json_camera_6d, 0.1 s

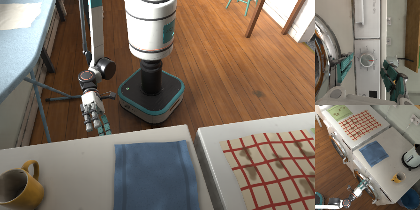R -207 95 746, 35 77 -53, -21 -49 -85, 90. Camera 1424, 2 -63 -78
{"arm": {"position": [-0.207, 0.095, 0.746], "rotation": [0.914, -0.405, 0.008, -0.208, -0.487, -0.849], "gripper": 0.090}}

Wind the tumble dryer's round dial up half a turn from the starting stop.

{"arm": {"position": [-0.203, 0.107, 0.740], "rotation": [0.929, -0.369, -0.018, -0.219, -0.512, -0.831], "gripper": 0.077}}
